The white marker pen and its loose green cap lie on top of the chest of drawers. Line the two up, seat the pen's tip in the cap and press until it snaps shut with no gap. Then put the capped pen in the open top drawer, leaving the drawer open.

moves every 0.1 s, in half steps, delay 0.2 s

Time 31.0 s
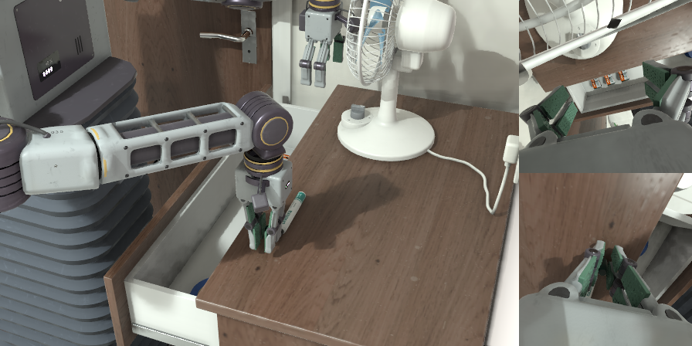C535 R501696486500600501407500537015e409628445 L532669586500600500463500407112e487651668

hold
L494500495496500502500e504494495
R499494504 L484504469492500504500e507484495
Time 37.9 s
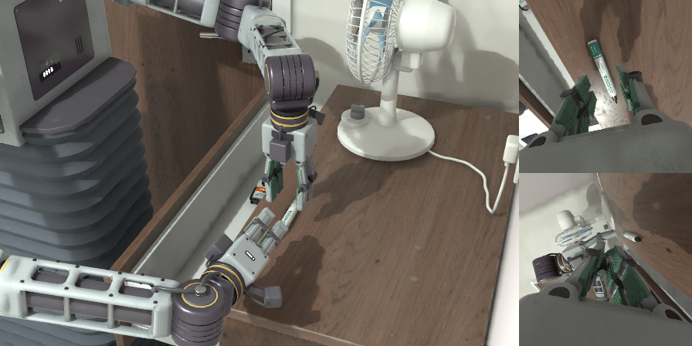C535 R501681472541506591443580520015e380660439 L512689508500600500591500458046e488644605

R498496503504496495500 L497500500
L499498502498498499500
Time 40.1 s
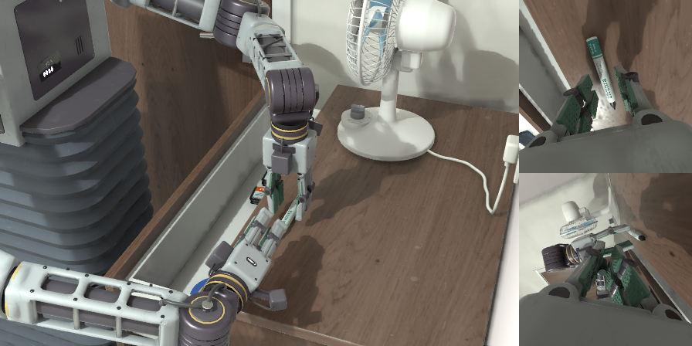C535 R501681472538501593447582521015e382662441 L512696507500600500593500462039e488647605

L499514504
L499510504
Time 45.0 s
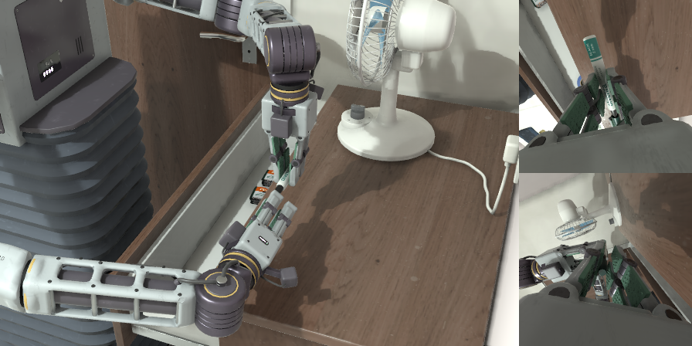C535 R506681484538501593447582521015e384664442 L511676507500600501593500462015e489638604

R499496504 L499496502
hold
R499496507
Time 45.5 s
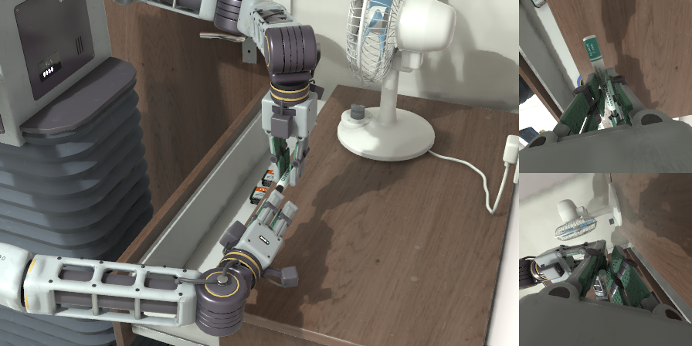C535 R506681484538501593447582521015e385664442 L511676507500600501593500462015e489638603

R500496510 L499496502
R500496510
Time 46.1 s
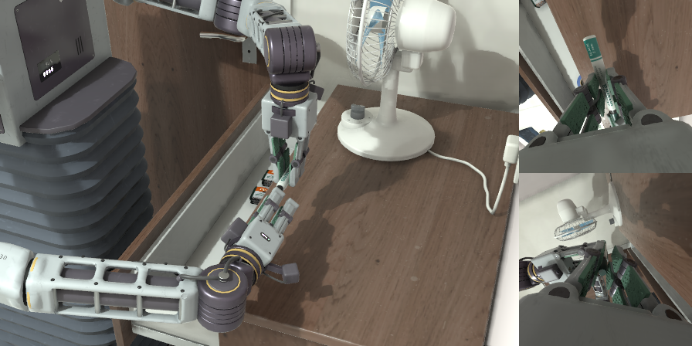C535 R506681486538500593447582521015e385665443 L511676507500600501593500462015e488638603

R501498511
R500498510 L497496500
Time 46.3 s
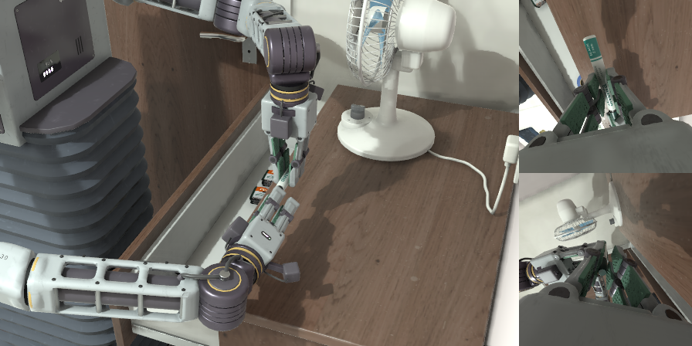C535 R507681486538500593447582521015e385665443 L511676507500600501593500462015e488638603

R500498510 L497496500497498500500
R500496513
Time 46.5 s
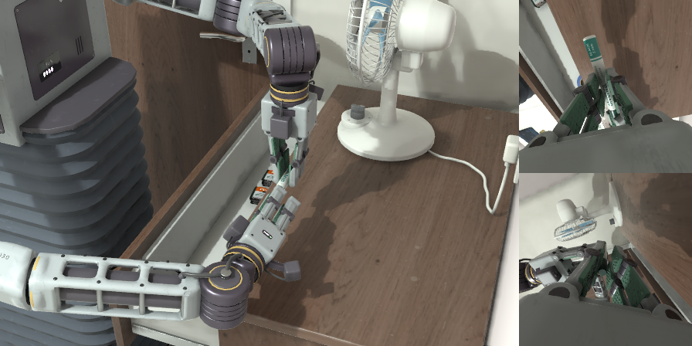C535 R507681487538500593447582522015e385665443 L511676507500600501593500462015e488638603

L497496498
R499496514
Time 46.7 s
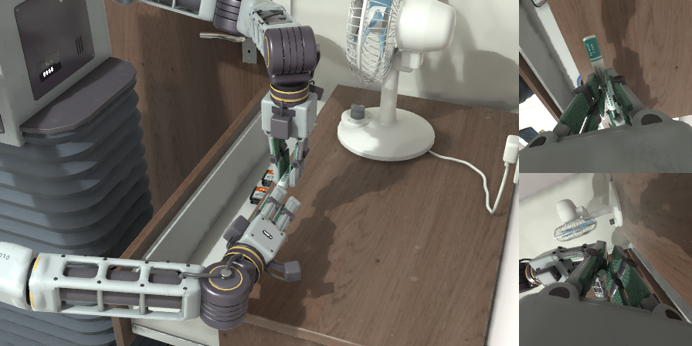C535 R507681487538500593447582522015e385665443 L511676507500600501593500463015e488638603

R500498516
hold
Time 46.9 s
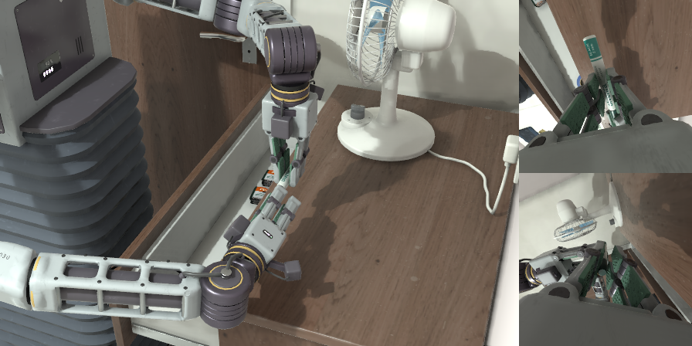C535 R507681487538500592447582522015e385665443 L512676507500600501593501463015e488638603

hold
hold
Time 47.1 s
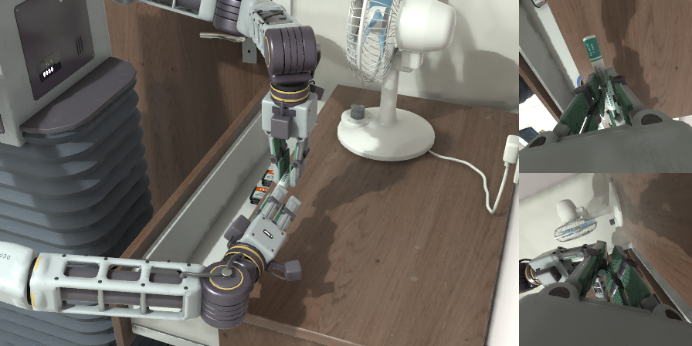C535 R508681488538500592447582522015e386665443 L512676507500600501593501463015e488638603

hold
R497496513
L495494496
R497496510
L496494499
R495496509
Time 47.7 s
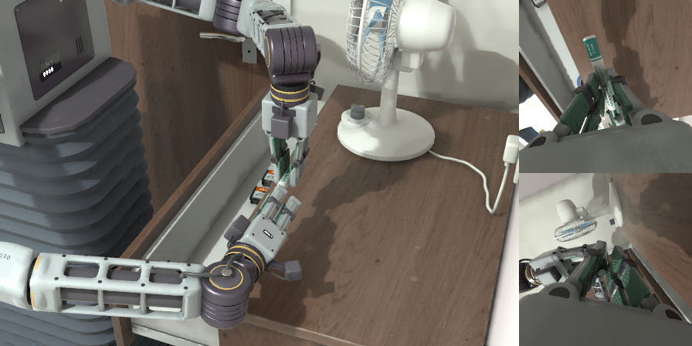C535 R507681487538500592447582522015e386665443 L511676507500600501593501462015e488638603

R497498508 L497496500
R496498505
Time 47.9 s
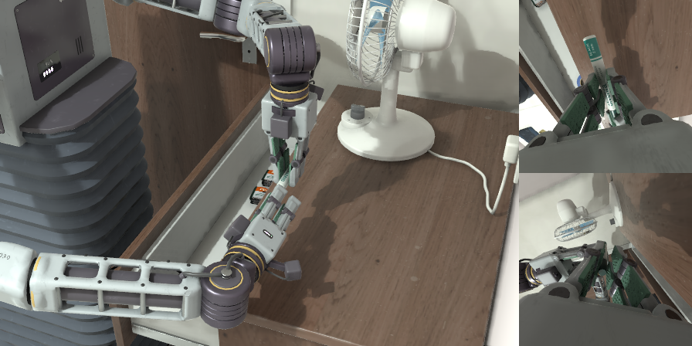C535 R507681487538500593447582522015e386665443 L511676507500600501593500463015e488638603

R496498502 L499496502
hold
R496498502 L500494503
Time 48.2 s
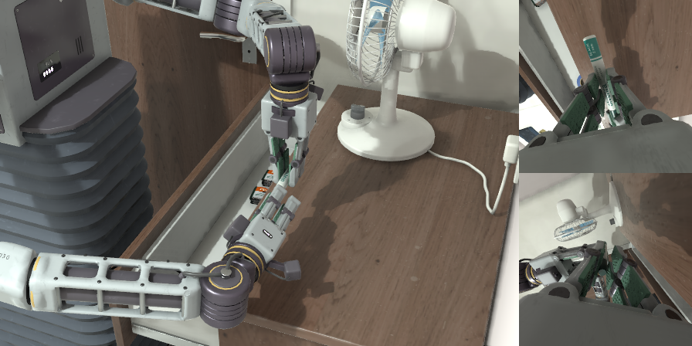C535 R507681487538500593447582522015e385665443 L511676507500600500593500462015e488638603

hold
R496498502
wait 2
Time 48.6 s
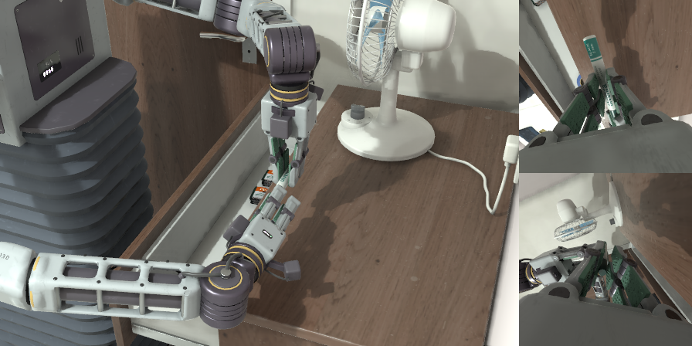C535 R507681487538500593447582522015e385665443 L511676506500600500593500462015e488638603

R496498502500500500535
Re507496501
L501496506
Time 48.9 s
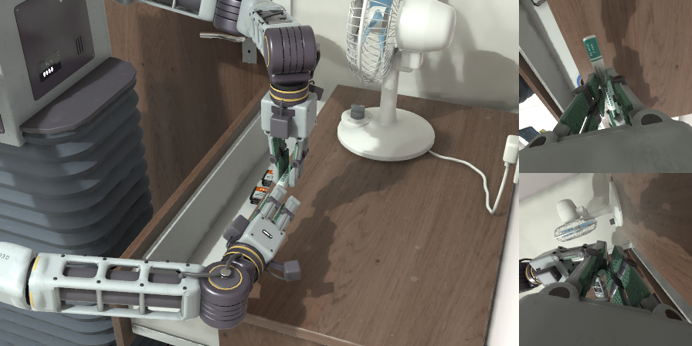C535 R507681487538500592447582522017e385665443 L511676506500600500593500462015e488638603

Le499494494
L498498503
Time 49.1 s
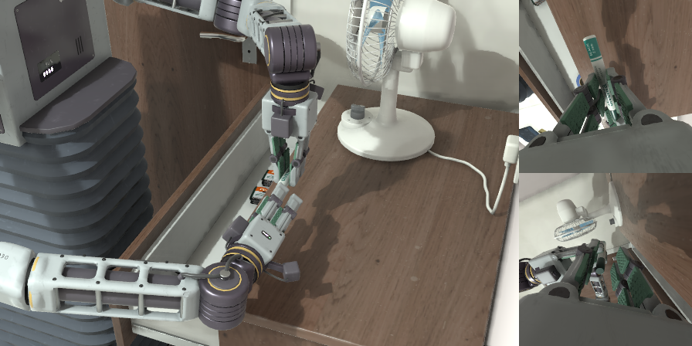C535 R507681487538500592447582522041e385665443 L511676506500600500593500463015e488638603

hold
hold
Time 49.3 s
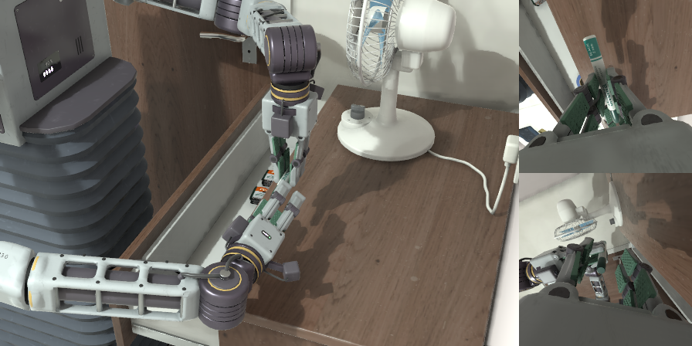C535 R507681487538500592447582522050e385664443 L511676507500600500593500463015e489638603

hold
R497496500
R495496493
R491496483
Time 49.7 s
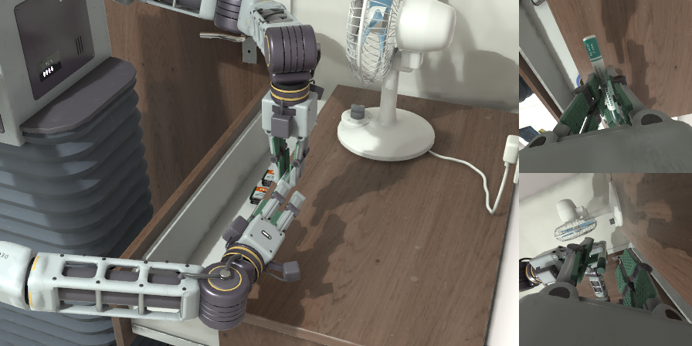C535 R507681487538500593447582522050e385664443 L511676506500600500593500463015e489637603

R487496472
R481494462
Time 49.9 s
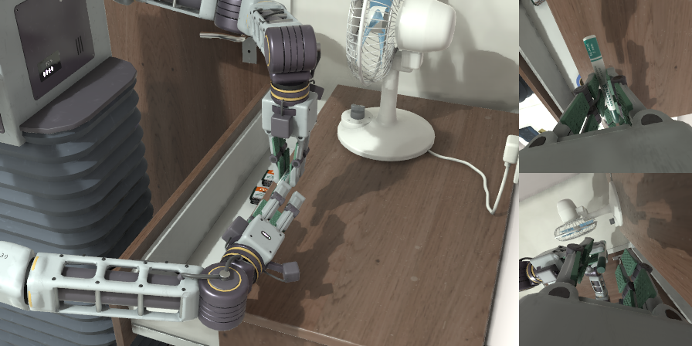C535 R506681486538500593447582522050e384664442 L511676507500600500593500463015e489637603

R478494457
R475492455
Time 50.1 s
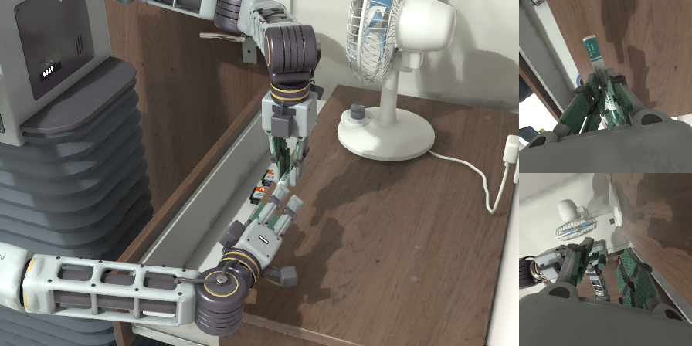C535 R505681483538500592447582522050e384664442 L511676507500600500593500463015e489637603

R473488453
R472484452
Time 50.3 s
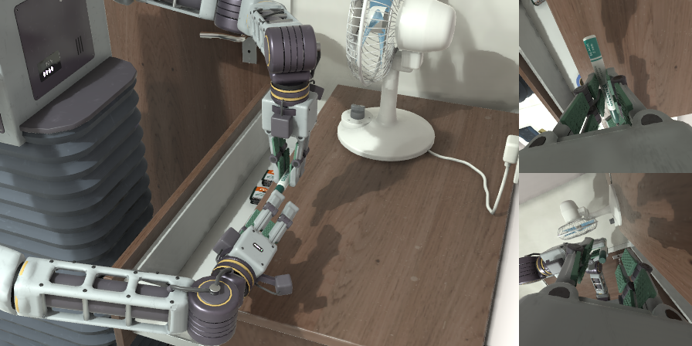C535 R503680478538500592447582522050e382663441 L511676506500600500593500463015e489637603

R473482456
R478482463
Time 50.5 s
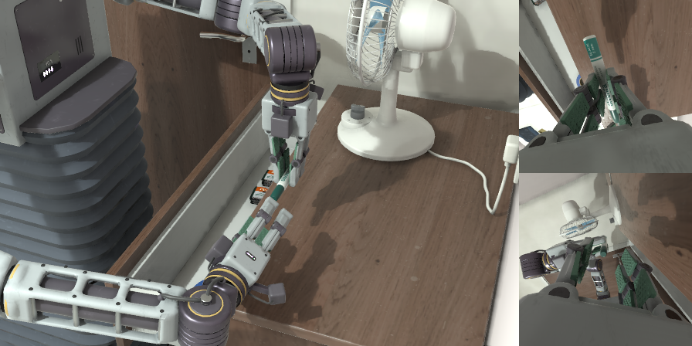C535 R500680473538500592447582522050e380662440 L511676506500600500593500463015e489637603

R481482470
R483486479e504490495
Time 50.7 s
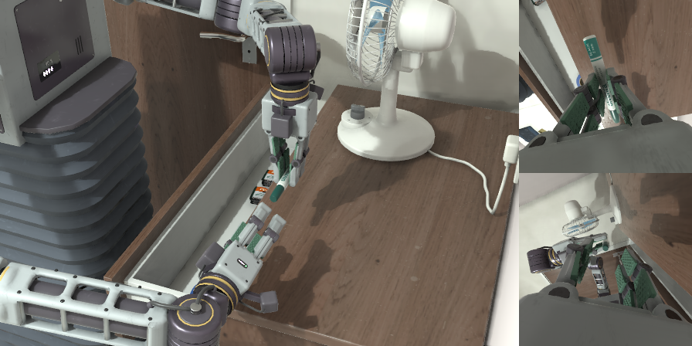C535 R497678466538500592447582522050e378660439 L511676506500600500593500463015e489637603

R486490486
R491492493
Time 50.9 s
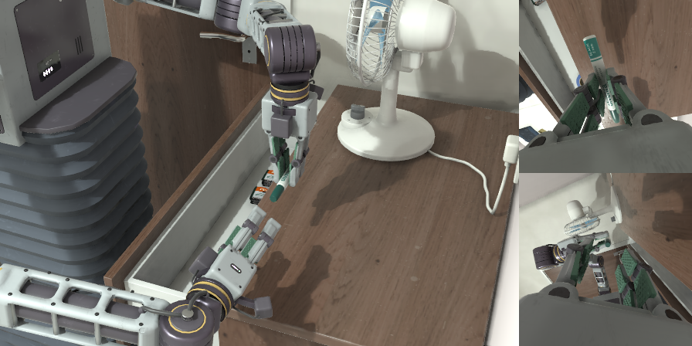C535 R495676463538500592447582522050e377659438 L511676506500600500593500463015e489638603

hold
hold
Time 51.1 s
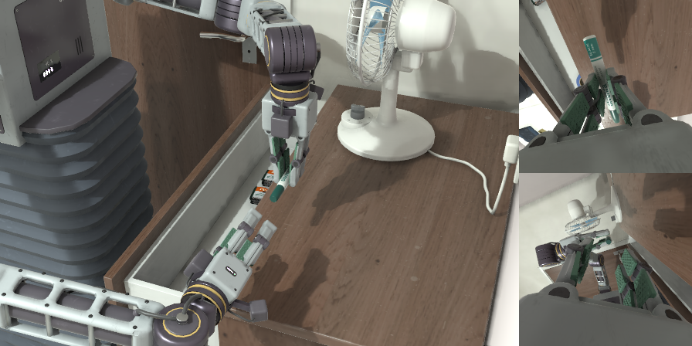C535 R494676461538500592447582522050e376659438 L511676507500600500593500463015e489638603

hold
L498496506
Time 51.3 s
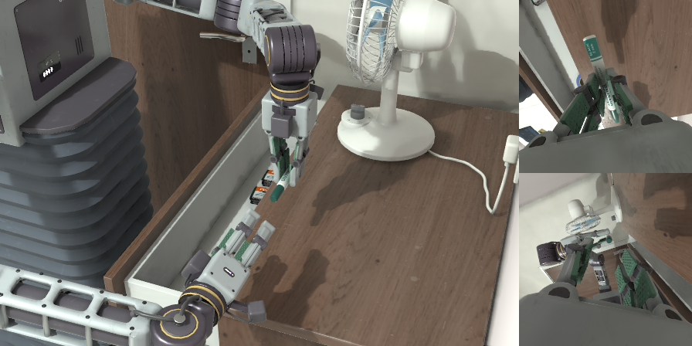C535 R494676461538500592447582522050e376658438 L511676506500600500593500463015e489638603

L498496509
L496496515
L495496519
